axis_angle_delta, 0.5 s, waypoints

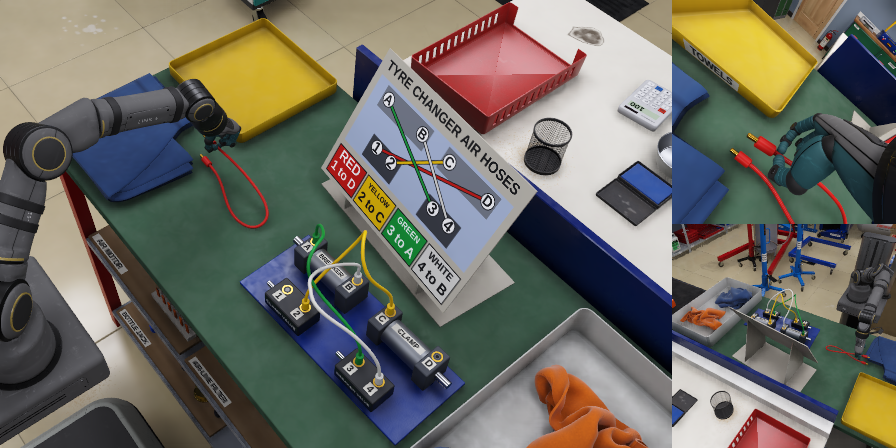R 603 170 62, -24 13 -96, 97 -3 -25, 0, tips 16 30 92, 18 45 93, 6 38 53. Base. Camera 39 -847 1315, 41 45 -80, 78 -63 4

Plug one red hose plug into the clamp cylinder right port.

position: -2.2 2.5 1.5; rotation: -0.04 0.19 0.98 28.3; gripper: 0.1; thumb: -0.1 0.8 -0.4; index: -0.1 -0.7 -0.4; middle: 0.0 0.0 0.0
base: 0.0 0.0 0.0
